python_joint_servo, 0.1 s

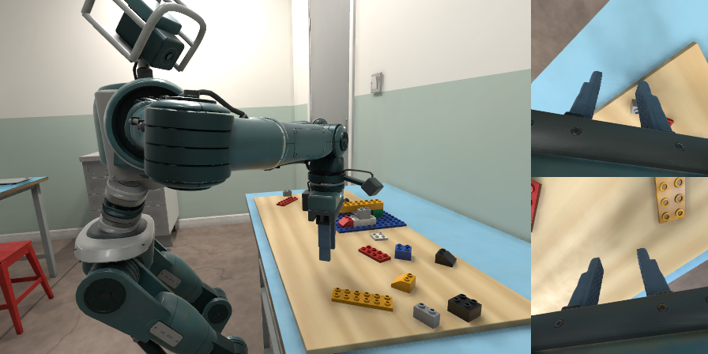R joints 68 85 -75 123 -96 85 -103, 345 -369 65, 0 0 -100, -63 -77 0, 43. L joints 79 18 -71 40 -109 92 47, 635 221 62, 0 0 -100, 45 -89 0, 43. Torso joints 338. Base. Camera 80 -852 325, 28 94 -21, 95 -30 -5
right.servo_j([1.189, 1.479, -1.313, 2.140, -1.672, 1.486, -1.794])
right.gripper.move(0.043)
left.servo_j([1.384, 0.313, -1.231, 0.701, -1.898, 1.609, 0.819])
left.gripper.move(0.043)
torso.move(0.338)
base.move(0.000, 0.000, 0.000)

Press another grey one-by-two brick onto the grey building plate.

right.servo_j([1.169, 1.521, -1.324, 2.156, -1.673, 1.454, -1.794])
left.servo_j([1.383, 0.313, -1.231, 0.700, -1.898, 1.608, 0.818])
